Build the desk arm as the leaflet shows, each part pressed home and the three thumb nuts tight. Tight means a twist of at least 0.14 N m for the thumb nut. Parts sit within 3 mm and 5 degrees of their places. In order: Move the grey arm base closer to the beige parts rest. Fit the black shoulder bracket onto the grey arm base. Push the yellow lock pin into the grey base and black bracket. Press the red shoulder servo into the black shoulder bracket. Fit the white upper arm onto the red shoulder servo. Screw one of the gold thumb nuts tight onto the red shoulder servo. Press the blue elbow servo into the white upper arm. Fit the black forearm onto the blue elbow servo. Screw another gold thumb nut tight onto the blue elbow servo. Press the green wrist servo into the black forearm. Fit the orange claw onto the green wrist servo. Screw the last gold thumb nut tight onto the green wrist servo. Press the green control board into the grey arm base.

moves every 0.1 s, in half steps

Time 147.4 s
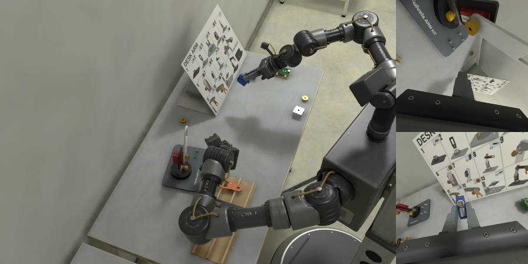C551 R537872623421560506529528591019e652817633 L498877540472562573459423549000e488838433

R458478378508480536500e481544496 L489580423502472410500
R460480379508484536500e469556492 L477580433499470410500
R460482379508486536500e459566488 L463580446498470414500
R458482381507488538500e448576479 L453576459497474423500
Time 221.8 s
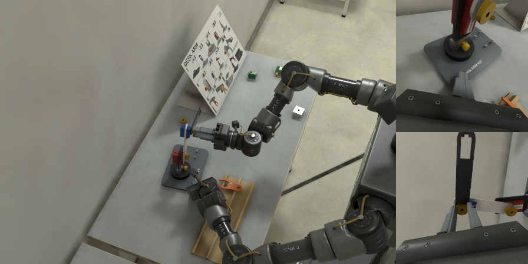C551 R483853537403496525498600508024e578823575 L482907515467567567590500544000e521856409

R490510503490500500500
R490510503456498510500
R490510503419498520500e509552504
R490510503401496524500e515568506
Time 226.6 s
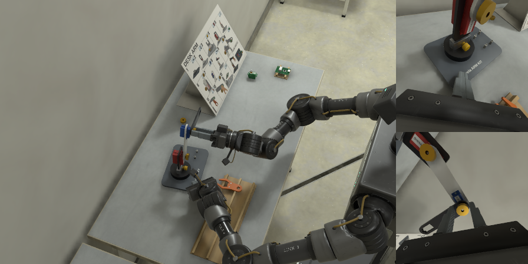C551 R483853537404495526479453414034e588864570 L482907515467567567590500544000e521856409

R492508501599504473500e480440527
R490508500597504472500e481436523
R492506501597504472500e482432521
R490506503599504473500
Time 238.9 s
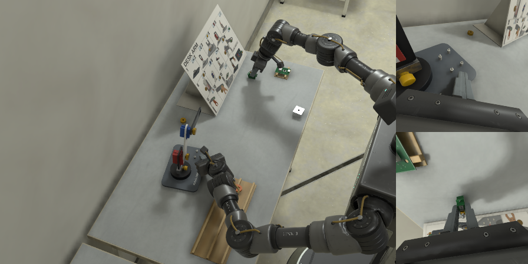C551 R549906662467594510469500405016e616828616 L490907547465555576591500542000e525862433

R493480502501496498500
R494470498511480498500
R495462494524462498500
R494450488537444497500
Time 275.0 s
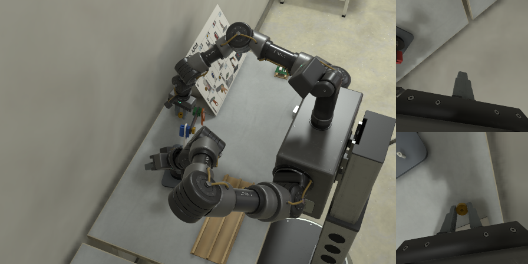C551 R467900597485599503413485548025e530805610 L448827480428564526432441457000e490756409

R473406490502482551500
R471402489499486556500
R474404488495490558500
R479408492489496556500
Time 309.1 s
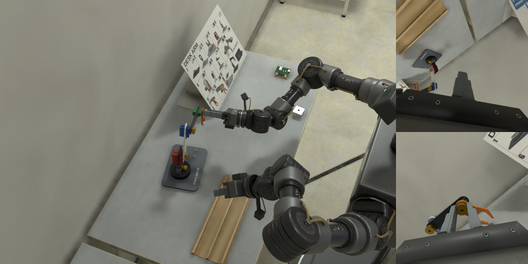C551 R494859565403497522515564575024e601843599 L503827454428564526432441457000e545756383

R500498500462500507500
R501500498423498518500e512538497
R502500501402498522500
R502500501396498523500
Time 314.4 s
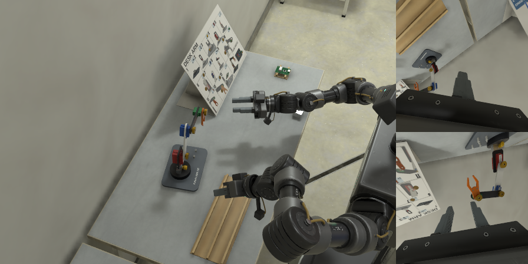C551 R523868582400501498502506400040e650877606 L503827454428564526432441457000e545756383

R553526573589494493500
R557528581590494492500
R558528587589494490500e566428546
R562528592590494492500e563428539
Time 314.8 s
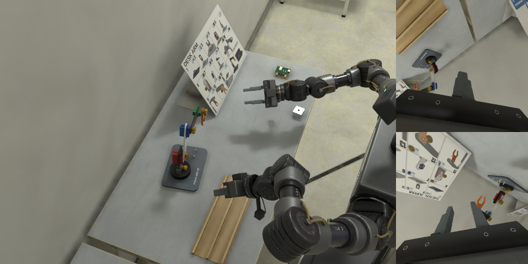C551 R536874600401510497509567427040e665863617 L503827454428564526432441457000e545756383

R564528596590494492500
R565530597590494489500
R567530598587494487500
R567530598585492485500
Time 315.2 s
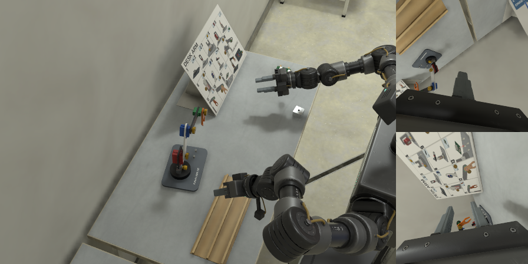C551 R551881621402520502520597485040e678850622 L503827454428564526432441457000e545756383

R570530598585492485500
R572528597585492485500
R573530593583494481500
R576530595584494480500
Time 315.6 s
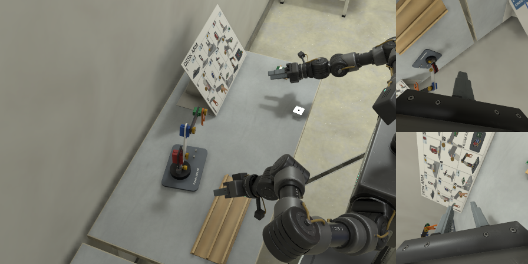C551 R567887642405529513532583546040e688839623 L503827454428564526432441457000e545756383

R578532589585492475500
R583536586586492471500
R579534575580492469500
R574534561572492469500
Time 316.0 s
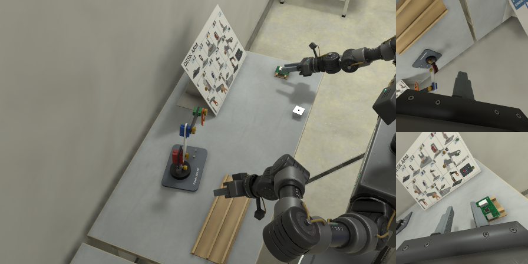C551 R585895660411538527540532586040e694832622 L503827454428564526432441457000e545756383

R560528546559494474500
R545522533544494480500
R521516518525496489500
R501510508508500496500
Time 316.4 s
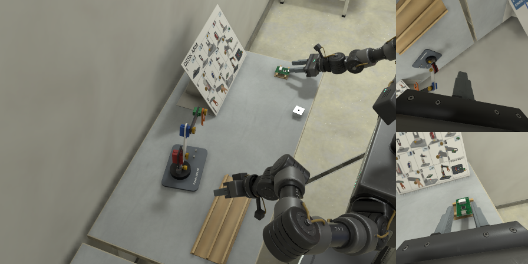C551 R593899666415540535539502592040e696831622 L503827454428564526432441457000e545756383

R492504504
R492502501
R496500499500500500500
hold
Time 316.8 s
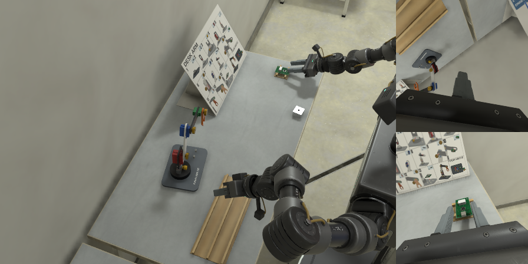C551 R592900666416541535539502592040e695832622 L503827454428564526432441457000e545756383

hold
R501500498
hold
R494504501
R486506505
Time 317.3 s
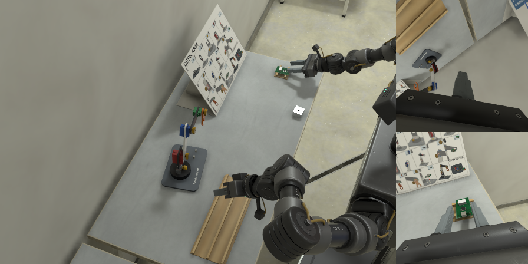C551 R591900666416541535539502592040e695832622 L503827454428564526432441457000e545756383

R476512510501500498500
R466516512
R462518512501498498500
R466516512
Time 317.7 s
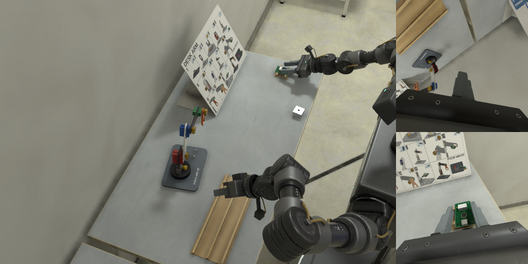C551 R585903669416541535538501592040e690839622 L503827454428564526432441457000e545756383

R476510510
R486506505
hold
hold
R500500500500500500460
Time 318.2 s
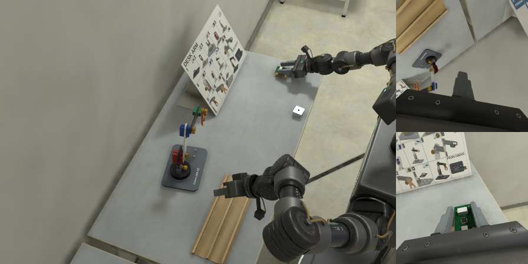C551 R581905670416541535538500592040e687842622 L503827454428564526432441457000e545756383

R500500500
hold
hold
hold
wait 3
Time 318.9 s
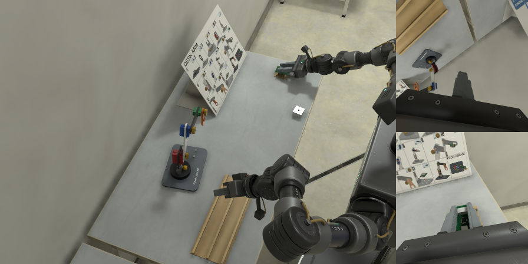C551 R581905670416541535538500592023e687842622 L503827454428564526432441457000e545756383

hold
hold
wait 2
R501486498 L488522516494500488500
R497474498 L477548535489502475500
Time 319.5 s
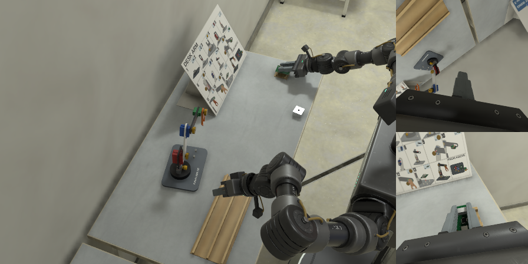C551 R581904670416541535538500592021e687841622 L502829456430567525430442458000e544757384

R473474486501498498500 L468570551486506465500
R449478465500494497500e478496506 L466584564486512458500
R427476447500492497500 L468588571490518456500
R417472434498490496500 L473586572496522458500e449554557
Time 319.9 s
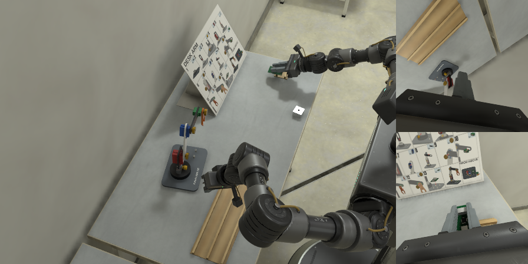C551 R569898662415543531534500594021e684840623 L495848471459589522410466472000e532765397

R413470422498488496500 L476586574501526458500e452560556
R417470417498488496500 L476586577506528462500e453568557
R422474411499488494500 L478584578510532465500e456574557
R426478409501490496500 L479584576515536469500e462578556
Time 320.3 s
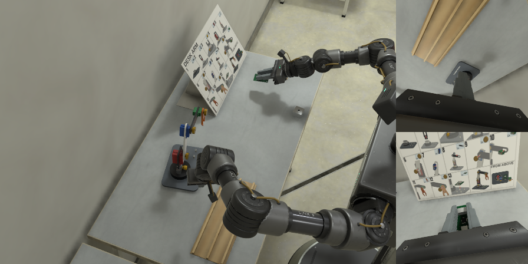C551 R551892643414546523526500597021e674843624 L490867488492595531400494493000e522780410

R429480404500490497500 L479584576519538474500
R434482400497490498500 L479586573524540478500
R439482401498492499500 L480586572529542481500
R439486396500492497500 L480590567533544485500
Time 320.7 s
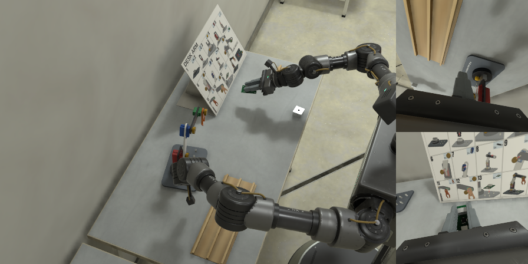C551 R536888622414547517520500598021e661848623 L485886504520587546403509524000e516800425

R441490398500492497500 L483588557536542492500
R442490396498494499500 L489582546535540496500
R443492392498494499500 L495568534533534499500
R445496395 L499552522528526503500
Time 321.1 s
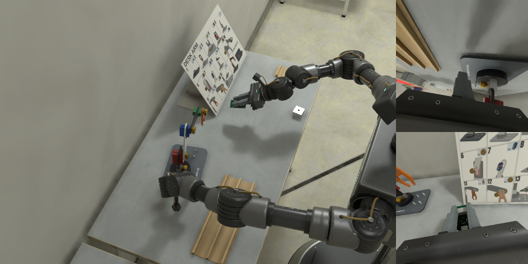C551 R524886602414549513515500599021e644853619 L483901513536574556413504550000e517825440

R445500395500498500500e419522465 L501540508516514502500
R444500397e416522459 L502530501
R440504399500500503500e418526450 L500522500
R436508401 L500518500
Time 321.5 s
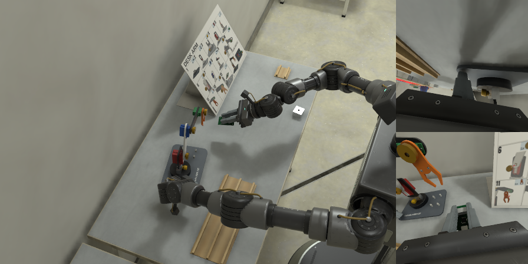C551 R510887576413548512514500599021e626858610 L483907514540570559417500556000e519834444

R432512406502504504500 L500524500
R426518411502506504500 L500534500
R415526423501506506500 L500538500
R406534436501506506500
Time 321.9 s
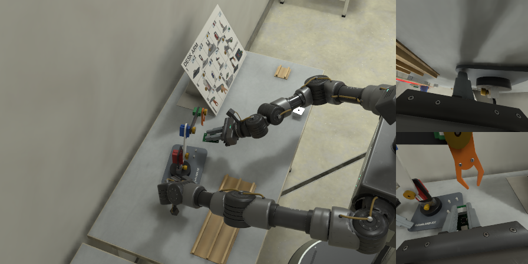C551 R493891558412544516518500598021e608863594 L483907514539569560417498556000e521837446

R403536456501508506500
R406534473501508506500
R421530487501506506500
R441524499500504503500
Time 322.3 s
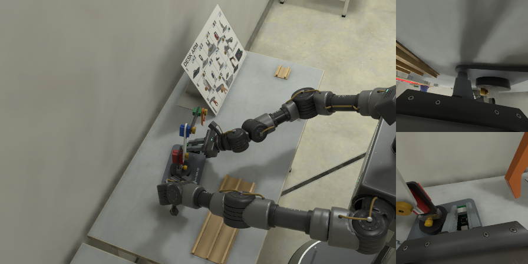C551 R475897552411541521523500597021e593863577 L483907514539569561417498556000e521837446

R465522504 L506538499
R486520505500502500500
R495516504
R495512504
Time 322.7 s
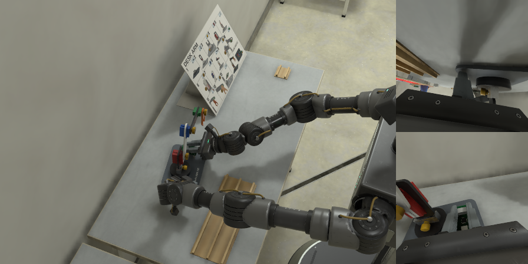C551 R473899553411540522524500597021e591863572 L483907514539569561417498556000e521837445

hold
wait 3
R493506502
R492508504
R489510505
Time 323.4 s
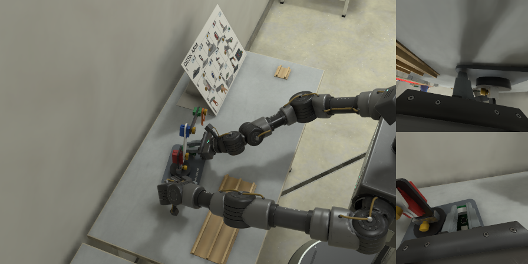C551 R473900553411540522524500597021e591863572 L483907514539569561417498556000e521837445

R489510505
hold
hold
R493512500498498499500 L504540498
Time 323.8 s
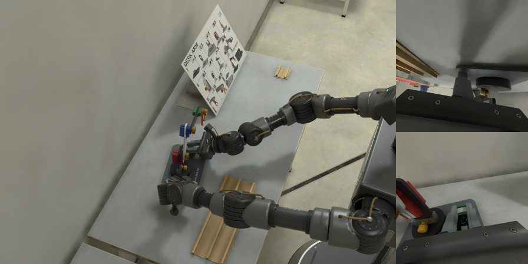C551 R472900553411540522524500597021e590863572 L483907514539569561417498556000e521837445

R492518501500496497500 L504542498
R492522501500496497500 L506544499
R492524501 L507546498
R493526502
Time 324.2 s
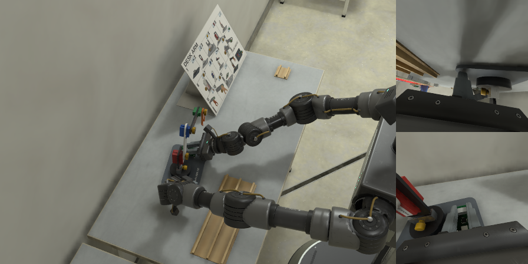C551 R472903553411541520522500598021e590863571 L483907514539569561417498556000e520837445

R493526502
R493526502
R493528502
hold
